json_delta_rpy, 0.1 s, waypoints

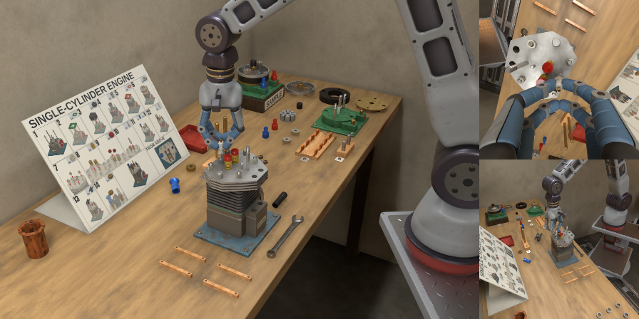R 740 -227 221, 0 0 -100, 99 -12 0, 6, tips 18 -10 146, 18 11 146, -18 6 144, -18 -5 144. Base. Camera 755 752 761, -5 -85 -52, -100 6 0

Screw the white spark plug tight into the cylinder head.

{"arm": {"position": {"x": -13.8, "y": 8.4, "z": 1.4}, "rotation": {"roll": -0.1, "pitch": -0.5, "yaw": -56.4}, "grip": 0.00, "thumb": {"thumb_x": 0.2, "thumb_y": 9.5, "thumb_z": -4.6}, "index": {"index_x": 0.0, "index_y": -15.2, "index_z": -6.7}, "middle": {"middle_x": 0.0, "middle_y": -10.0, "middle_z": -4.9}, "ring": {"ring_x": 0.0, "ring_y": 8.8, "ring_z": -4.8}}}
